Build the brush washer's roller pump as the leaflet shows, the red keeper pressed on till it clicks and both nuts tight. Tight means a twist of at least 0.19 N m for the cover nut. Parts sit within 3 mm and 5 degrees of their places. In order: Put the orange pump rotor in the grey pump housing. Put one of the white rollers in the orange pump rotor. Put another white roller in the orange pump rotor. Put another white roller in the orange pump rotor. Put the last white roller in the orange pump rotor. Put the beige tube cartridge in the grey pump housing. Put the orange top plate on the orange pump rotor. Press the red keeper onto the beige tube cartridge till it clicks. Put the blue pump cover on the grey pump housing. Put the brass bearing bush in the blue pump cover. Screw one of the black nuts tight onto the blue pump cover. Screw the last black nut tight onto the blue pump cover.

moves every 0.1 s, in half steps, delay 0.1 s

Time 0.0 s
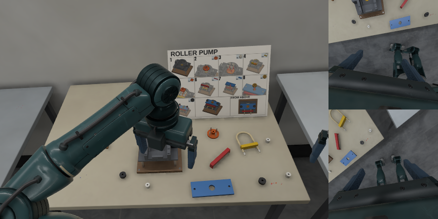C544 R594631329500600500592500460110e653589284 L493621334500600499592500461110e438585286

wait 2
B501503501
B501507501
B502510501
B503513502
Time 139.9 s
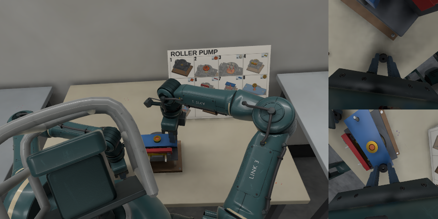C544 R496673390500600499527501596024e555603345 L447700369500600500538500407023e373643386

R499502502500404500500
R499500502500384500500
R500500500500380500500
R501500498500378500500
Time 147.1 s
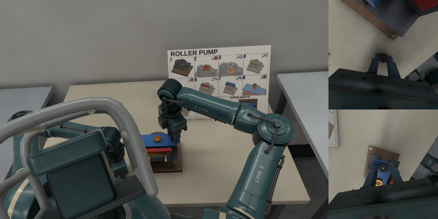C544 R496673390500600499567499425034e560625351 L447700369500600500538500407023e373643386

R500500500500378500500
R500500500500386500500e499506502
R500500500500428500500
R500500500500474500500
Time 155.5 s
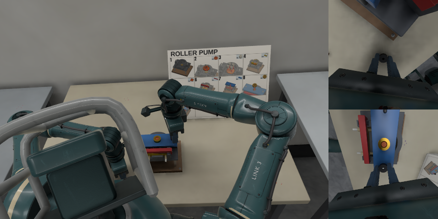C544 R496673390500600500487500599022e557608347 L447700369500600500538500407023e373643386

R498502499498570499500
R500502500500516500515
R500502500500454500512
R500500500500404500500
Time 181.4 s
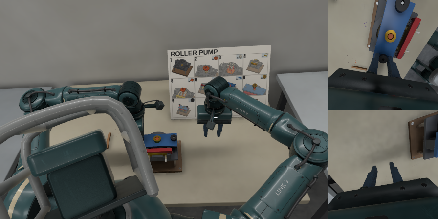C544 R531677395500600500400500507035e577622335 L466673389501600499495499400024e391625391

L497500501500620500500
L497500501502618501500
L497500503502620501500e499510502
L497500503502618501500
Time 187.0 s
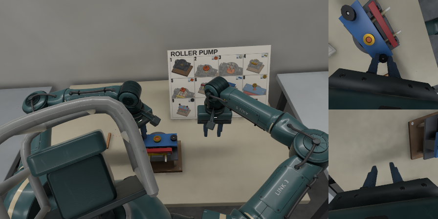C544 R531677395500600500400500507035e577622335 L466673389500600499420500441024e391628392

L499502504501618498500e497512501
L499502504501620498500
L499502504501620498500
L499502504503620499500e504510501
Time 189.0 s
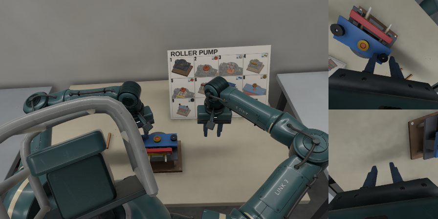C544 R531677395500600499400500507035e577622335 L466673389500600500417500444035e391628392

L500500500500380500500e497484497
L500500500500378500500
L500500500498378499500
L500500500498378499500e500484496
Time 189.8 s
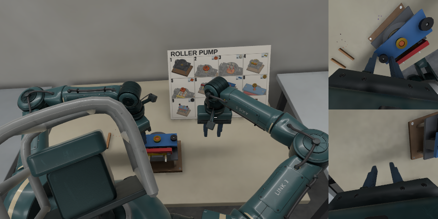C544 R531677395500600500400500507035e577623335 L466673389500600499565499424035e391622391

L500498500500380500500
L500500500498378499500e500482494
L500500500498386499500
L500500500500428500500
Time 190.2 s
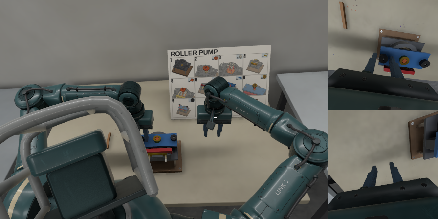C544 R531677395500600499400500507035e577623335 L466674389500600499599500513035e390617389

L500500500500474500500
hold
L500500500500500500500
hold
L500500500500502500482
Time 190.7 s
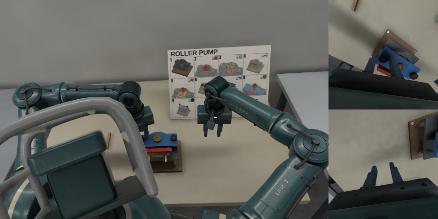C544 R531677395500600500400500507035e577623335 L466673389500600499594500534035e390617389

L501500498500512500500
L501500498500528500500
L500500500500564500500
L500500500500598500500e500512504
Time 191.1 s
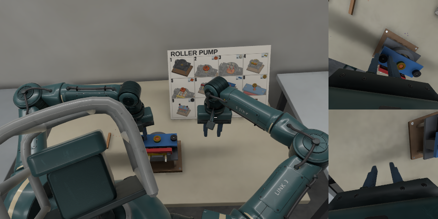C544 R531677395500600500400500507035e577623335 L466673389500600499599500511024e391618390

L500500500500616500492
L500500500500618500500
L500500500500618500500e499514504
L498500499500620500500
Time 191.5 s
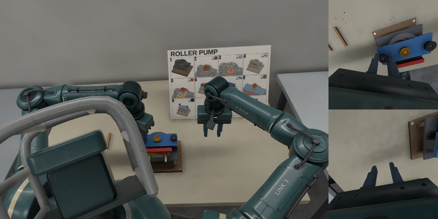C544 R531677395500600500400500507035e577622335 L466673389500600499573499432024e391622391

L498500499500618500500
L498500499500618500500e497514503
L497500501500620500500
L497500501500620500500
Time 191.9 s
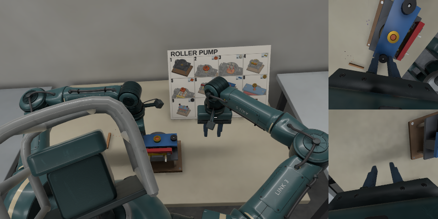C544 R531677395500600500400500507035e577622335 L466673389500600499505499400024e391624391

L497500501500618500500e501514503
L497500501500618500500
L497500501500618500500
L499500502500620500500e499508502
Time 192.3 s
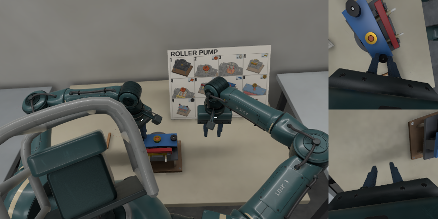C544 R532677395500600500400500507035e577623335 L466673389500600499420500440024e391629392

L499500504500620500500
L499500504501618498500
L499500504501620498500
L499500504501618498500e497512501
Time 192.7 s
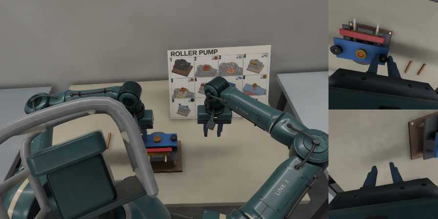C544 R531677395500600500400500507035e577622335 L466673389500600499403500524024e392631393

L499500502501618498500
L499500502501618498500
L499500502501620498500e502508501
L501500503501612498500
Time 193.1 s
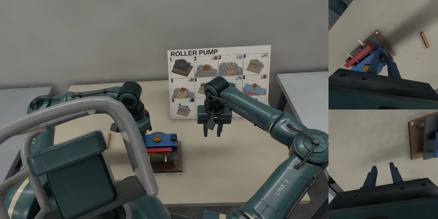C544 R531677395500600500400500507035e577622335 L466674389500600499447501585024e392633393

L501500503501570498500
L501500503500518500514
L499500502500460500511
L500500500500416500500e496490499
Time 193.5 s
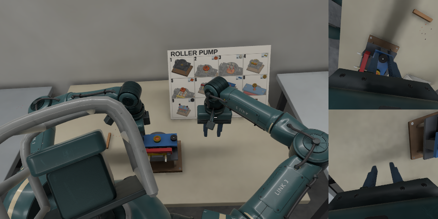C544 R531677395500600500400500507035e577622335 L466674389500600499474501597035e393634393

L500500500500396500500
L500500500500392500500
L500500500500390500500e494490498
L501500498500390500500
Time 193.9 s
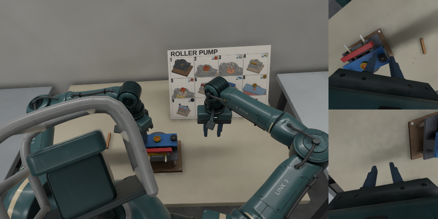C544 R531677395500600499400500507035e577622335 L466674389500600499414501551035e392632393

L500500500500390500500
L500500500500394500500e499486497
L500500500500392500500
L500500500500394500500
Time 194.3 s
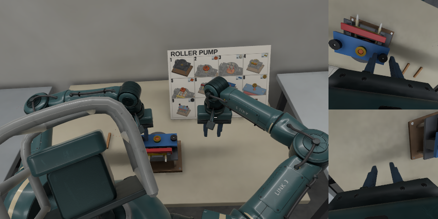C544 R531677395500600500400500507035e577623335 L466674389501600499404500473035e391629392

L500500500499392502500e501486498
L500500500499390502500
L502500501500392500500
L500500500500400500500
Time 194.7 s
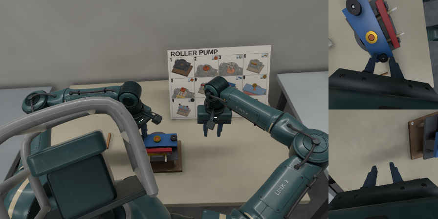C544 R531677395500600500400500507035e577623335 L466674389500600499452499412035e391627392

L500500500500436500500e499488497
hold
hold
hold
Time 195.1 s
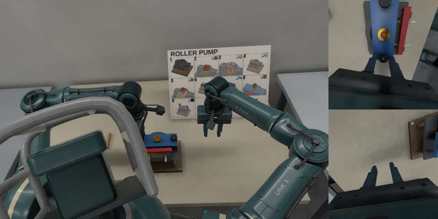C544 R531677395500600500400500507035e577623335 L466674389500600499478499402035e391625391

L500500500500504500465
L500500500500514500500
L500500500500548500500
L500500500501576498500
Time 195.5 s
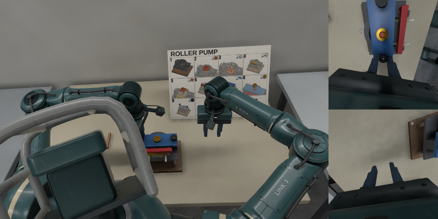C544 R531677395500600500400500507035e577623335 L466674389500600499463499407023e391626392

L500500500501578498500
L500500500500564500500
L500500500500556500500e500500500
L500500500500554500500
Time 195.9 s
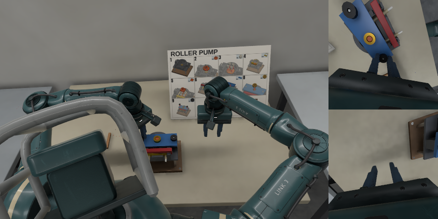C544 R531677395500600500400500507035e577623335 L466674389500600499426500432022e391628392

L500500500500556500500
L500500500500554500500
L500500500500554500500
L500500500500554500500
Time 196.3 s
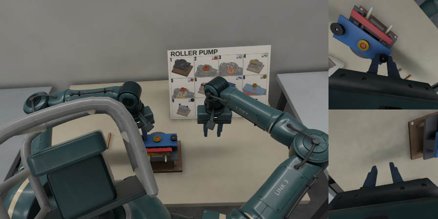C544 R531677395500600500400500507035e577623335 L466674389500600499406500466022e391629392

L500500500500542500500
L500500500500496500500
hold
hold
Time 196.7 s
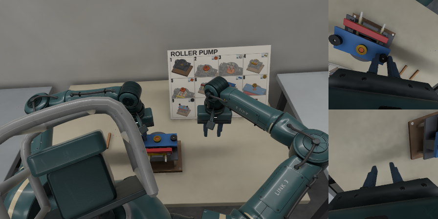C544 R531677395500600500400500507035e577623335 L466674389500600499402500480022e392630392

hold
hold
L500500500500498500515
L500500500500498500513
hold
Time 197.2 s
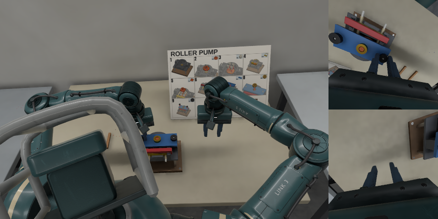C544 R531677395500600500400500507035e577623335 L466674389500600499402500478032e392630392

hold
L500498500
L496482499
L490464498
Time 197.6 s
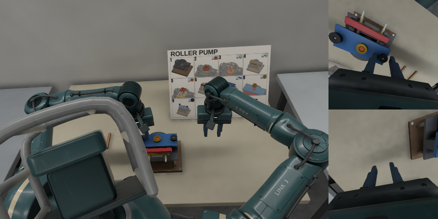C544 R531677395500600500400500507035e577623335 L466672389500600499402500478035e392630392

L461470496
L424490491
L404514487e406510466
L401530486
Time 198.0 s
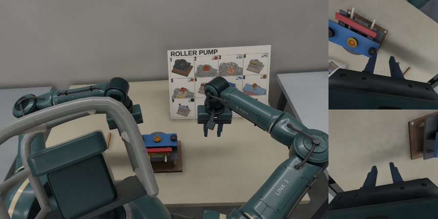C544 R531677395500600500400500507035e577623335 L452670387500600499403500478035e378629388

L404536487
L412534488502500501500
L434524492
L457516494
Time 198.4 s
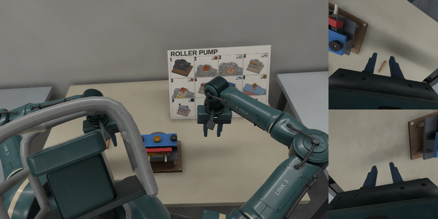C544 R531677395500600500400500507035e577623335 L435676385501600500402501478035e363634380

L480508497
hold
hold
hold
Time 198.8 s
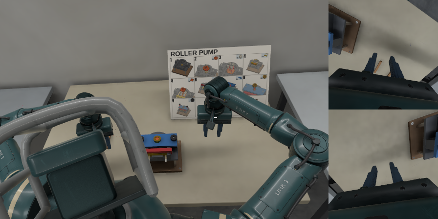C544 R531677395500600500400500507035e577623335 L431677384500600500402500478035e358635375

hold
hold
hold
hold
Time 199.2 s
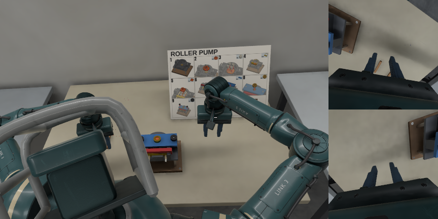C544 R531677395500600500400500507035e577623335 L432677384500600500402500478035e358635375

hold
hold
hold
hold
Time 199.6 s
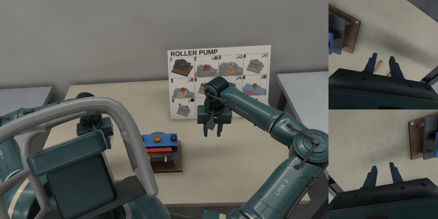C544 R531677395500600500400500507035e577623335 L432677384500600500402500478035e358635375

done
